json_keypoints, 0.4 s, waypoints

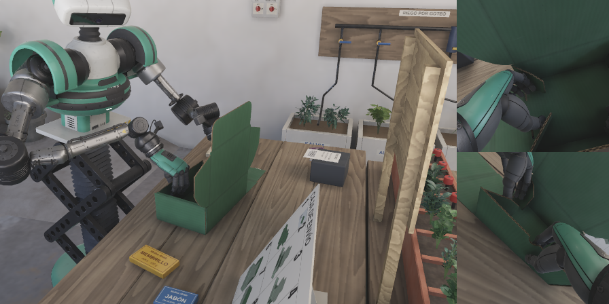R 445 -134 824, 1 0 -100, 98 18 1, 0, tips 16 40 124, 21 52 126, 6 50 125, -12 46 121, -28 48 110. L 532 -20 824, -9 -38 -92, -99 -7 13, 56, tips 16 -11 124, 21 -82 125, 4 -83 125, -13 -84 122, -27 -85 109. Base. Camera 1022 -994 1406, -39 82 -41, 90 43 0
{"right": {"points": [444.3, -133.9, 944.2, 435.1, -135.8, 824.2, 454.8, -132.3, 824.3], "thumb": [16.3, 39.6, 124.0], "index": [21.0, 52.4, 125.9], "middle": [6.3, 49.6, 125.0], "ring": [-11.9, 46.1, 121.1], "little": [-28.0, 48.4, 109.6]}, "left": {"points": [543.4, 25.8, 933.9, 494.5, -22.7, 828.5, 569.8, -17.3, 818.6], "thumb": [16.3, -11.4, 124.5], "index": [21.0, -81.9, 124.8], "middle": [4.3, -83.2, 125.2], "ring": [-12.6, -83.8, 121.9], "little": [-27.3, -85.2, 109.2]}, "base": [0.0, 0.0, 0.000]}

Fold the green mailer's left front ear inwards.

{"right": {"points": [444.1, -133.5, 940.5, 434.0, -135.7, 820.5, 453.7, -132.3, 820.5], "thumb": [16.4, 72.6, 106.0], "index": [19.4, 30.6, 115.0], "middle": [5.1, 39.3, 119.4], "ring": [-11.7, 42.0, 119.3], "little": [-27.9, 48.4, 109.5]}, "left": {"points": [543.0, 70.5, 946.0, 493.1, 42.5, 833.3, 571.4, 30.1, 829.6], "thumb": [15.3, -9.7, 124.4], "index": [21.5, -84.1, 125.6], "middle": [4.2, -84.2, 125.4], "ring": [-12.6, -83.6, 121.8], "little": [-27.3, -85.7, 109.2]}}
